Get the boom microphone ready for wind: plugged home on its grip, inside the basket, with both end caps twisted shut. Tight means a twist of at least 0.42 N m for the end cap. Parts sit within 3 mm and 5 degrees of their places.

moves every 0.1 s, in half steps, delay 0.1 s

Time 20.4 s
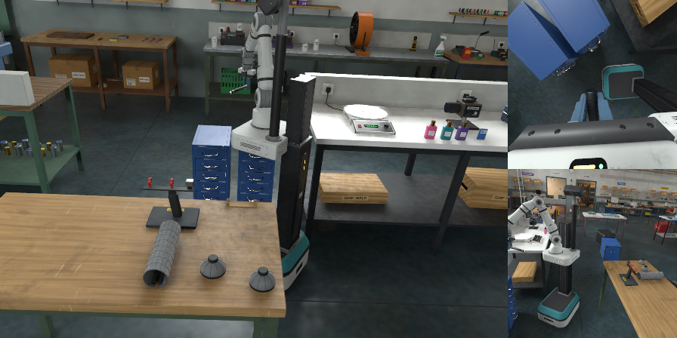C527 R489680879499600500588501452018e513566806

R496500498500498500500 B541511582
B541510586
B543513589
B544516590
B542514595
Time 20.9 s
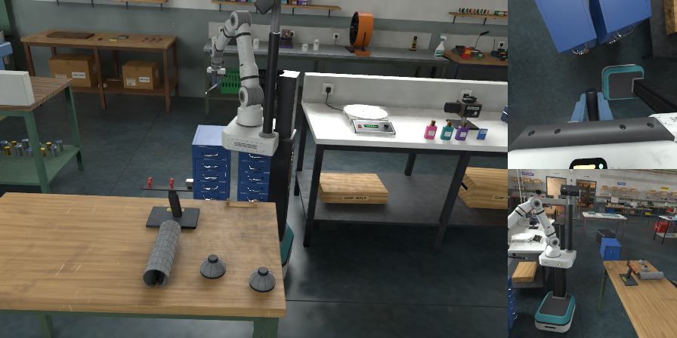C527 R438680870499600500598501479018e482566808

R503498500 B542516599
B546521592
B546522592
B542517592
B545523589
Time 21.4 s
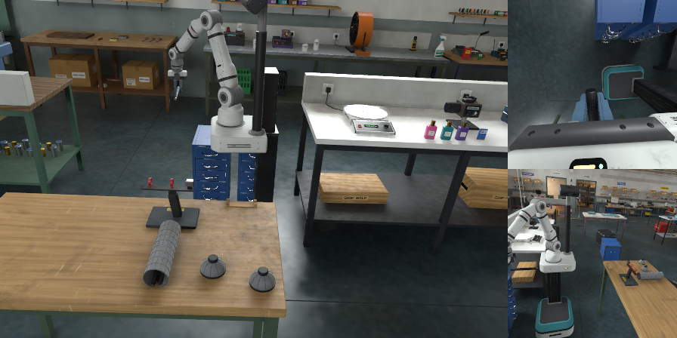C527 R383680840500600500599500514018e447566798

B548529580
B547526588
B546526597
B553533586
B554534589
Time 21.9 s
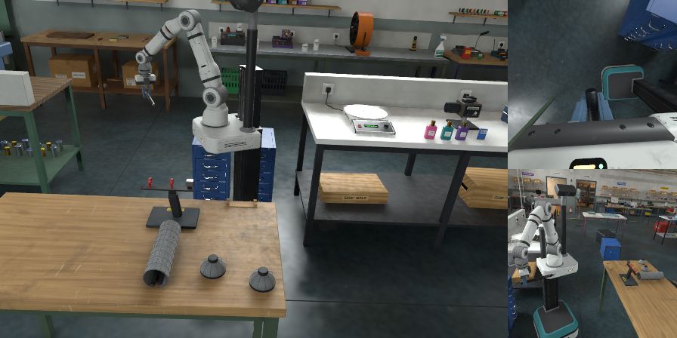C527 R345680803499600498590502544018e417566779

B552529590
B554532592
B555537584
B550533587
B546531589
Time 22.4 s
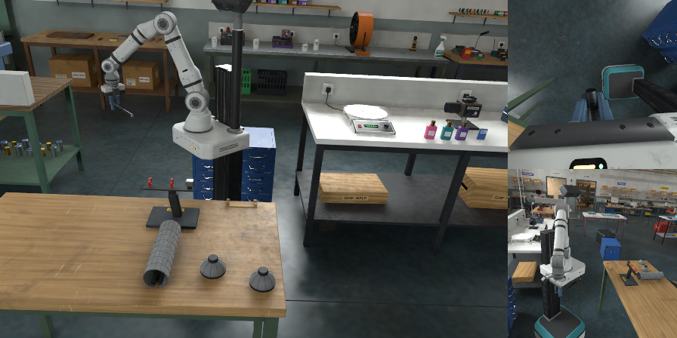C527 R318680744500600500571500570018e394566749

B549538576
B547540576
B543537579
B542539577
B542544566
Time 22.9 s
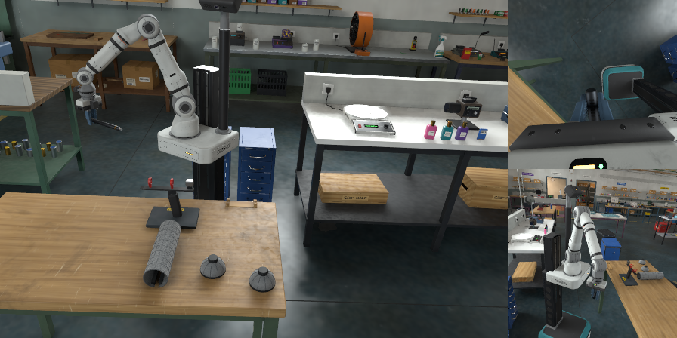C527 R309680696500600500549500587018e381566717

R508500485 B538543568
B534541569
B535546561
B533549556
B528547557
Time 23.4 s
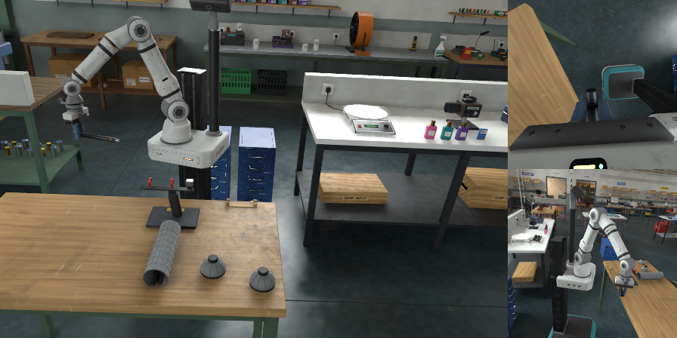C527 R314680646500600499525501597018e378566687

B526548555
B525552544
B522552544
B519551542
B518553534
